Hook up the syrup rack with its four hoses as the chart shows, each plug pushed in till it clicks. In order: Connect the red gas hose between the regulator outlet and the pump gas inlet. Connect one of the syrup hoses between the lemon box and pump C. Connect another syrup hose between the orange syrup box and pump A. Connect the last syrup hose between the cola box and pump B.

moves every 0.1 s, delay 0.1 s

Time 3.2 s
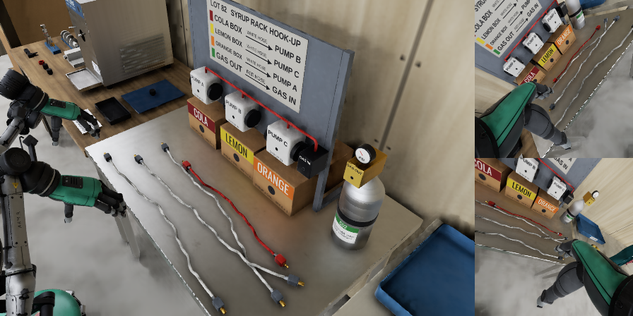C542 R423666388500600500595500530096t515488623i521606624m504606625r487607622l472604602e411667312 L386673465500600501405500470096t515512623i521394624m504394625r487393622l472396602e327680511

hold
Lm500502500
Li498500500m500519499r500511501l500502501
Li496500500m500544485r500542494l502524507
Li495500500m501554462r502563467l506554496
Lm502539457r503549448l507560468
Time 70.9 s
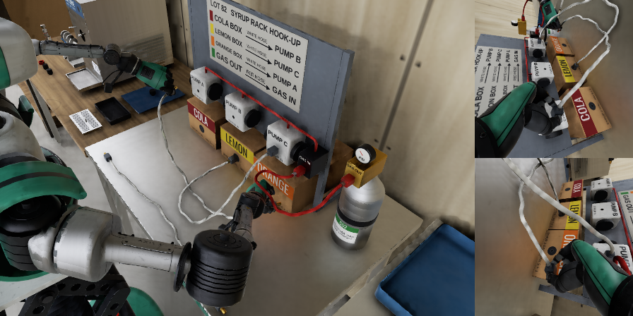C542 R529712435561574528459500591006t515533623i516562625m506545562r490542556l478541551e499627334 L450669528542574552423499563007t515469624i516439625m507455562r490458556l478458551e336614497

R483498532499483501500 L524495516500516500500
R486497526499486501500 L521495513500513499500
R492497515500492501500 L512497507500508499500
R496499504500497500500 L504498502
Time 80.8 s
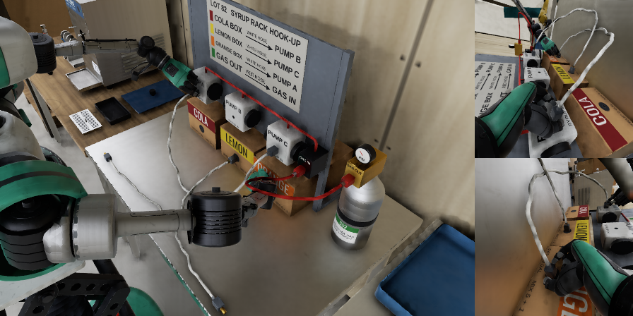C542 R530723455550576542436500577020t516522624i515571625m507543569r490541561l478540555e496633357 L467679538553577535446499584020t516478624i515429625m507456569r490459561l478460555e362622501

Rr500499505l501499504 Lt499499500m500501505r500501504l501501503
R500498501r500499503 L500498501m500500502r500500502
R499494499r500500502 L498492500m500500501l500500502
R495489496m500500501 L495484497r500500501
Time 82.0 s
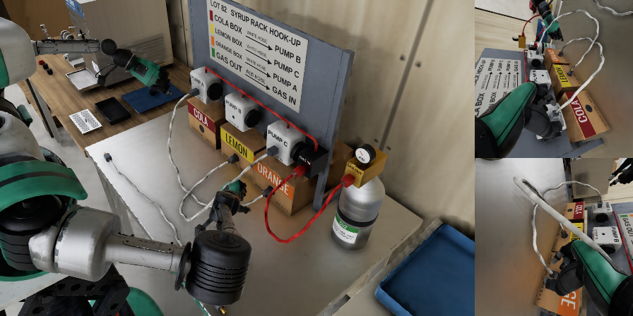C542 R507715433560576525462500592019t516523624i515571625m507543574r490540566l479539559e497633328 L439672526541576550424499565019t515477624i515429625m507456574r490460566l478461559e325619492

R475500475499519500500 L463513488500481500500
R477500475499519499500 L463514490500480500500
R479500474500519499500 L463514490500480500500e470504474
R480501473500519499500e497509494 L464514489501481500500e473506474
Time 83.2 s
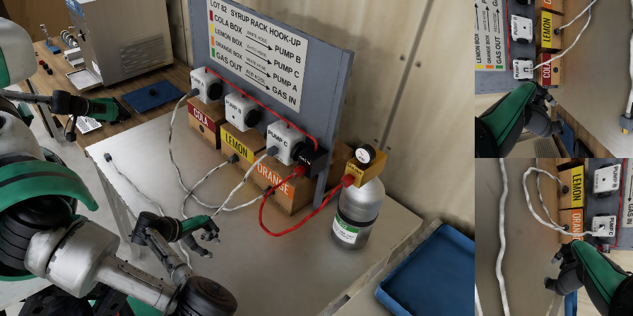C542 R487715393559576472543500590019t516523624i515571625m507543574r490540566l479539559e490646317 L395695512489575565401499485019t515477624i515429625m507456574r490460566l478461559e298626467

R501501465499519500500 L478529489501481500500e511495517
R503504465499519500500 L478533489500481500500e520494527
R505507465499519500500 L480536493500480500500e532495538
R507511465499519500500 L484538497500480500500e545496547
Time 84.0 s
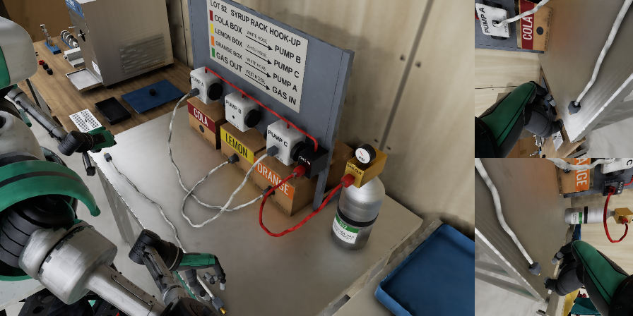C542 R491722367540575447580500561019t516523624i515571625m507543574r490540566l479539559e486647309 L383722509461574555419500441019t515477624i515429625m507456574r490460566l478461559e325625492

L500500500500499500500
hold
hold
hold
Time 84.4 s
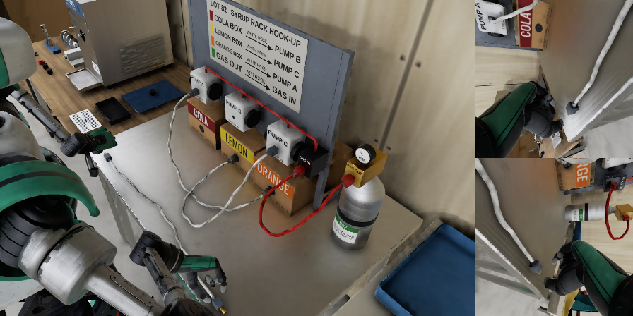C542 R491721366540575447580500560019t516523624i515571625m507543574r490540566l479539559e486647308 L383722509460574554420500441019t515477624i515429625m507456574r490460566l478461559e325625492

hold
L500501500
L500501500
hold
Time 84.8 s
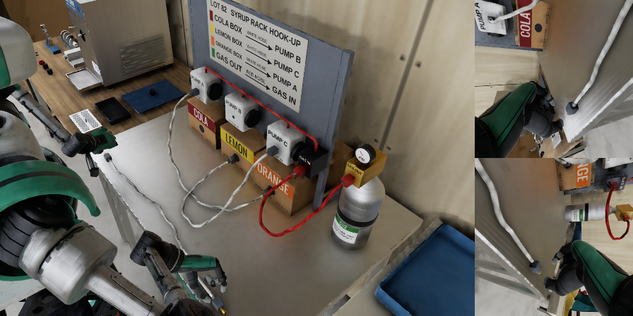C542 R491721367540575447580500560019t516523624i515571625m507543574r490540566l479539559e486647308 L383722510460574554420500441019t515477624i515429625m507456574r490460566l478461559e326625492

hold
R501510501 L501510500
R502520501499500499500 L502519499e517509507
R502521501 L503520499499499500500e516511506
R501516501 L503515500e511508504
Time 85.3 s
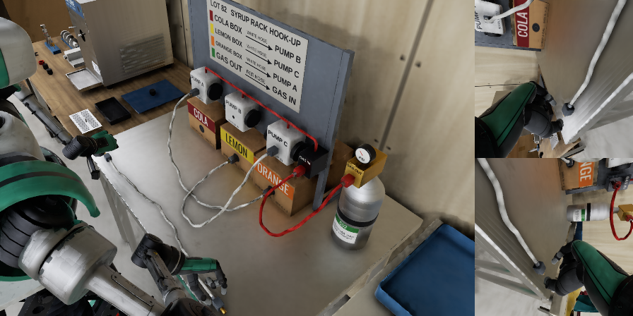C542 R491727367540574446580500560019t516523624i515571625m507543574r490540566l479539559e486650311 L383727509460574554420500441019t515477624i515429625m507456574r490460566l478461559e331628494

R499513500 L502512501e510507503
R499510500 L500511500e508506502
R500506500 L500508500e504505501
R500502500
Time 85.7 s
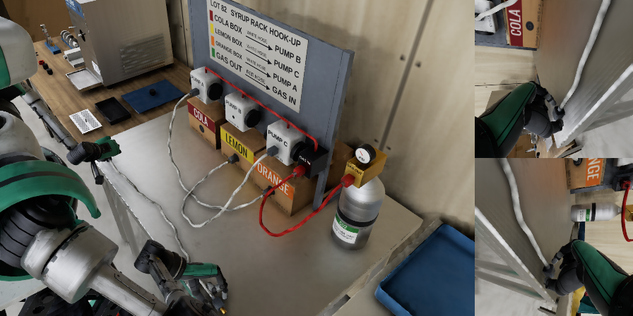C542 R491732367540574446580500560019t516523624i515571625m507543574r490540566l479539559e485652312 L384733510459574553420500440019t515477624i515429625m507456574r490460566l478461559e334631495

hold
hold
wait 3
L499499499
hold
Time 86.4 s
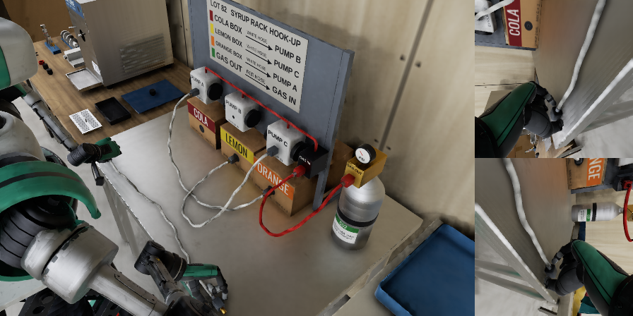C542 R491732367540574447580500560019t516523624i515571625m507543574r490540566l479539559e485652312 L384733510460574553420500440019t515477624i515429625m507456574r490460566l478461559e334631495

hold
L500500500
hold
Rt499504500i499496500 Lt500496500i500504500
hold
Rt500504500i500496500 Li500505500
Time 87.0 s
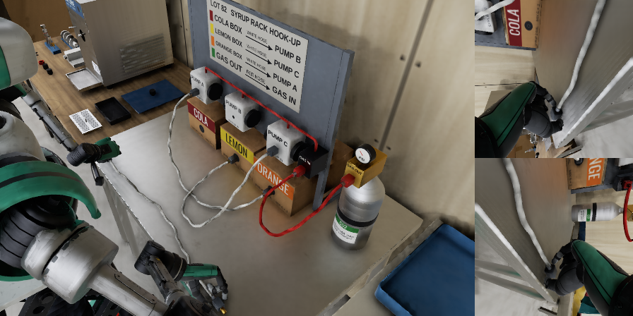C542 R491732367540574447580500560016t515525624i515569625m507543574r490540566l479539559e485652312 L384733509460574553420500440016t515475624i515431625m507456574r490460566l478461559e334631495

Rt500503500i500496500 Lt500497500i500505500
Rt500503500i500496500 Li500505500
Rt500503500i500496500 Lt500497500i500505500
Rt500504500i501495500 Lt500497500i500501500
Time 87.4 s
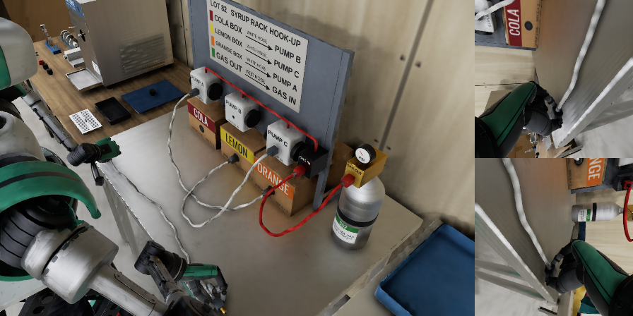C542 R491732367540574447580500560010t515529624i515564625m507543574r490540566l479539559e485652312 L384733509460574553420500440011t515472624i515436626m507456574r490460566l478461559e334631495

Rt500507498i501492498 Lt501486496i502515495m500500499r500500499l501500499
Rt502523492i504477491m500500497r500500498l500501498 Lt503471488i505530486m500500497r500500497l501500497
Rt505537482i507464480r500500497l501500497 Lt505460479i508540476
Rt505540479i508462477m500500497r500500497l501501497 Lt505461480m500500497r500500497l501500497
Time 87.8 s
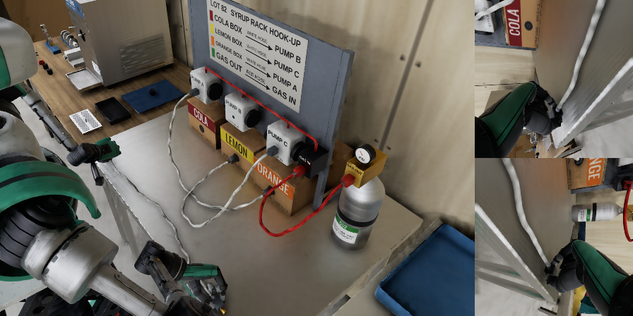C542 R491732367540574447580500560006t515531624i516562625m507543572r490540564l479539557e485652312 L384733509460574554420500440006t515468623i517438625m507456571r490460564l479461557e334631495

Rt505541478i508461477m500500497r500500497l501501498 Li507541476m500500497r500500497
Rt506540479m500500497r500500497l500500498 Li508541476m500500497r500500497l501499498
Rm500500497r500500497l500500498 Lt506462480m500500497r500500497l500500498
Ri508460477m500500497r500500497l500500498
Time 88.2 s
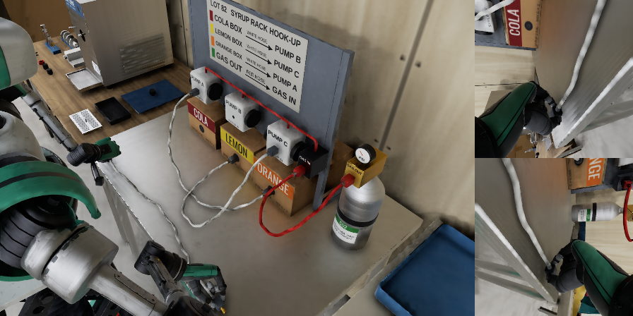C542 R491732367540574447580500560005t515532624i516562625m507544568r490540560l479540554e485652312 L384733509460574553420500440006t515468623i516438625m507456568r490460560l479460554e334631495

R503493504 L501496499500501500500m500500497r500499497l500500498
R509481511m500500497r500501497l500501498 L501488498500503500500
R513468518e508487504 L503481498500505500500m500500497r500499498l500499499e479493491
R514457521e510484505 L505476499500508500500e475491489
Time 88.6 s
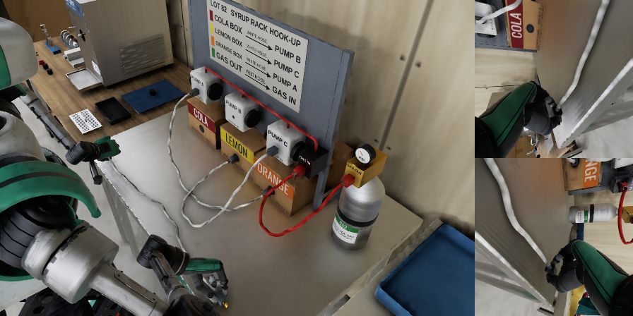C542 R494725371540574447580500560005t515532624i516562625m507544565r490541557l478541552e487649313 L385728509462574555418500443006t515468623i515438625m507456564r490459558l479460552e329629493

R513450520m500501498r500501499l500501499e509483503 L509477502500510500500m500499498r499499499l500499499e478490490
R512449517e508483500 L515482507500512500500
R512447514e507482500 L517487510500512500500
R510447514r499501499e507483503 L517490511500512500500r500499499l500499499
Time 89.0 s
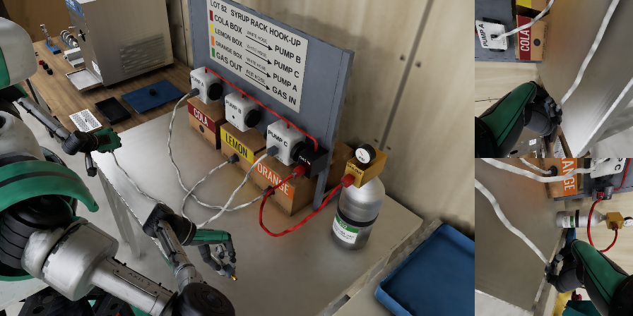C542 R500704378540574447580500560006t515532624i516562625m507545563r490542556l478542551e490642313 L390721511471574560410499457006t515468623i515438625m507455562r490458557l478459551e322625490

R508447516500499500500e508484505 L516492511500511500500
R508447518500497500500e508483507 L516494512500511499500
R510450521499493500500 L516496512500510499500
R512453524500487500500 L516496513500510500500
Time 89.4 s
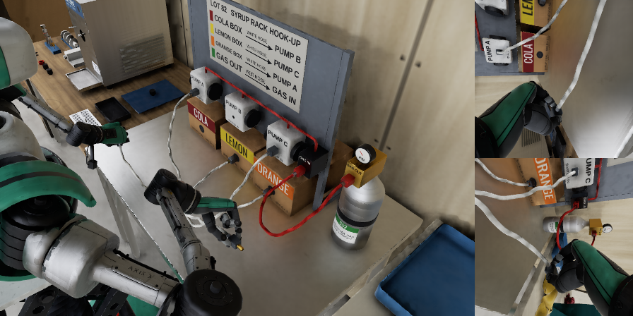C542 R504682386543574449576500564006t515532624i516562625m507545563r489542556l478542551e494635316 L398718516481574564404500472006t515468623i515438625m507455562r490458556l478458551e321624490

R512462525500483500500 L516497513500511500500
R512472522500482500500 L515497513500511499500
R509481521500481500500 L515496512500510499500
R506486521501480500500 L516496512500510500500
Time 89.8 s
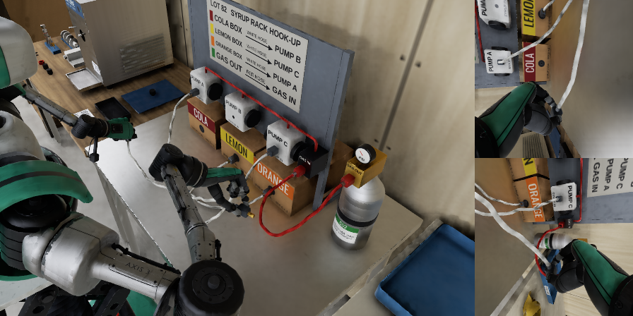C542 R509669397554574461557501582006t515532624i516562625m507545563r489542556l478542551e494629314 L405717522491574566401500487006t515468623i515438625m507455562r490458556l478458551e321624490

R502490524501480500500 L516497511500510500500
R497493529500480500500 L516497511500510500500
R493494536500480500500e505497512 L516497511500510500500
R490495542501480500500e506498520 L516497512500510499500
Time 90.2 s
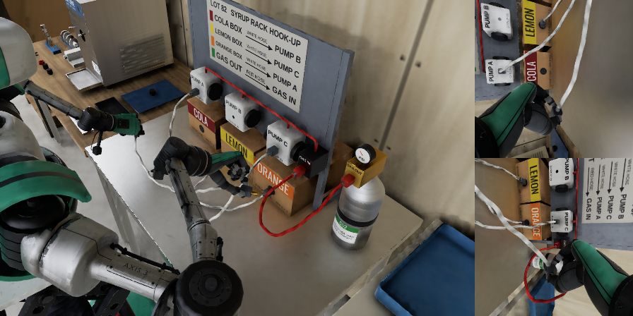C542 R508665409563574478532501595006t515532624i516562625m507545563r489542556l478542551e495628316 L412716526500574567400499501006t515468623i515438625m507455562r490458556l478458551e323624491

R489497547501480500500e507501525 L516497512500510499500
R486499551501480500500e507502530 L516497512500510500500
R482500553501481500500 L519496514500512500500
R479500553501482500500 L524494517500515500500
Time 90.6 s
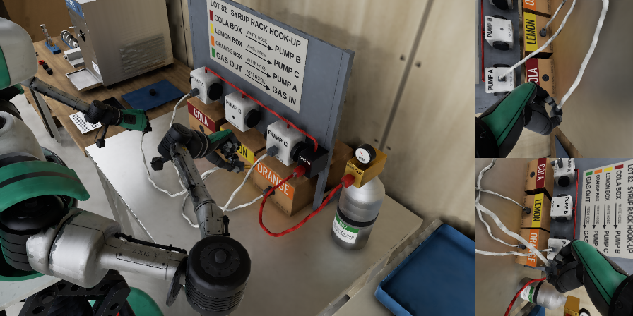C542 R503664431567574497504500600006t515532624i516562625m507545563r489542556l478542551e498628328 L420714532511574566401500517006t515468623i515438625m507455562r490458556l478458551e327624493

R478502552500483501500 L528495518499518500500
R478503552500484501500 L531494520499518500500
R480504553501484500500 L532493519500518500500
R481505553501483500500e496501538 L532494517500518499500
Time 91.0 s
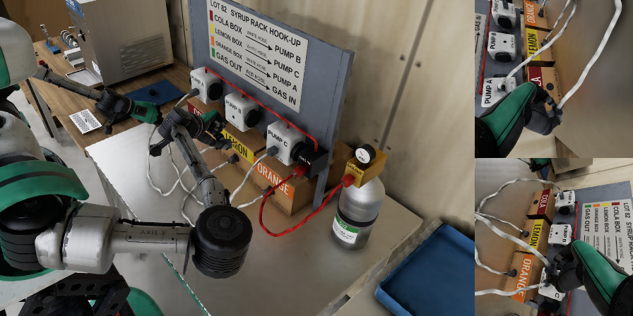C542 R494665454566574513480501598006t515532624i516562625m507545563r489542556l478542551e498630346 L433712540528574561409500542006t515468623i515438625m507455562r490458556l478458551e337624497

R482505552501483501500e494498536 L531496511500518500500e530505508
R484503549501483501500 L530497505500518500500e529507506
R490503547501483500500 L531497495500518500500
R498505545501483500500 L533498484500518500500
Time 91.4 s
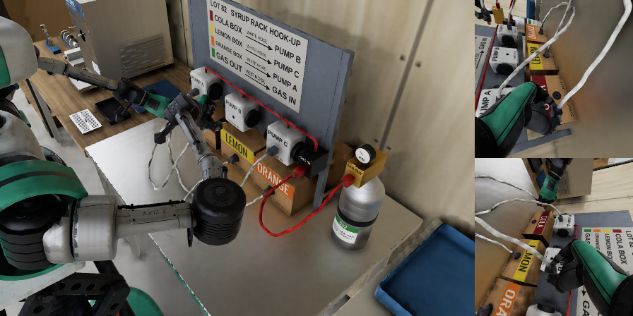C542 R488667476561574528457501590006t515532624i516562625m507545563r489542556l478542551e496630361 L447711541543574551423500564006t515468623i515438625m507455562r490458556l478458551e350626500

R506504541501483500500 L532499478500516500500
R511502536500485501500 L527500478500514500500
R510500525501490501500t508539479r500501500 L518499484500510500500
R505500512501495500500 L508499492
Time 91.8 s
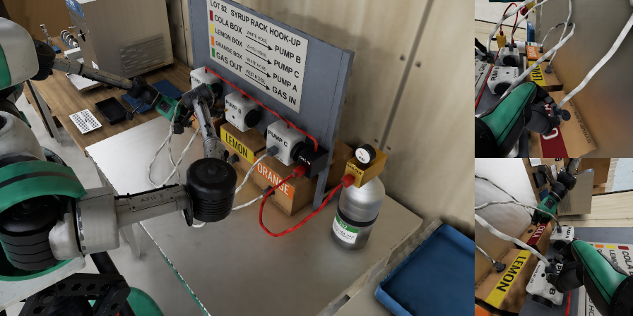C542 R491667491553575540440500580006t515532624i516562625m507545563r490543556l478542551e492628371 L459711533552574542438500579006t515468623i515438625m507455562r490458556l478458551e359627500

hold
hold
hold
Rt503539479
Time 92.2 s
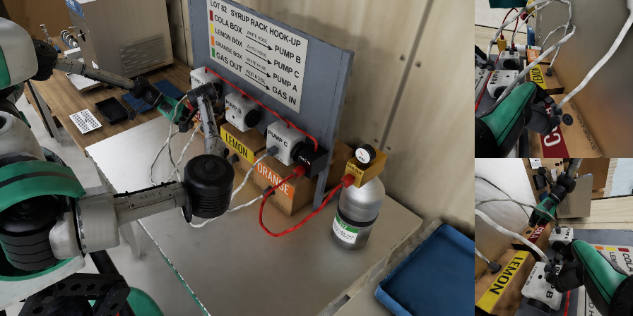C542 R492668492553574541439500579006t519532624i515562625m507545563r490543556l478542551e492628371 L459711532553574541439500579006t515468623i515438625m507455562r490458556l478458551e360627500

hold
hold
hold
R501508497500499501500 L500510501
R503517496499497501500 L500520503499500502500
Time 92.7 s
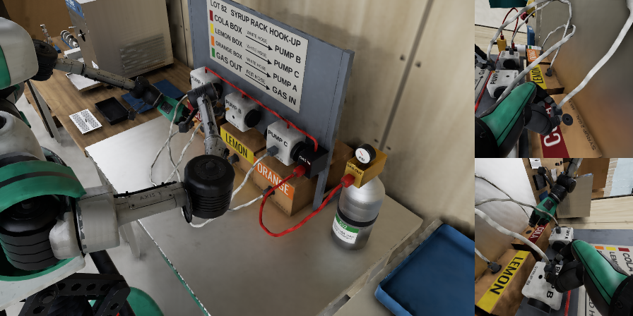C542 R492669492552575541438500579006t519532624i515562625m507545563r490543556l478542551e492628371 L459712532553574541439500579006t515468623i515438625m507455562r490458556l478458551e360628500

R505522497499496501500t502539480 L500525504498500502500
R505519499499497501500 L502522505498499502500
R505514500 L503516505
R505506501e499499502 L504507506
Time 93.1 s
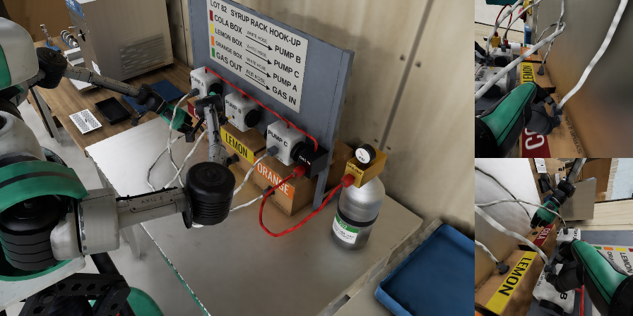C542 R494677491550576542435500576006t518532624i515562625m507545563r490543556l478542551e491632370 L460722534550577539438500579006t515468623i515438625m507455562r490458556l478458551e366634499

R503502502 L503503504
R502500502t501539480 L503501502
R500501501
L501500500
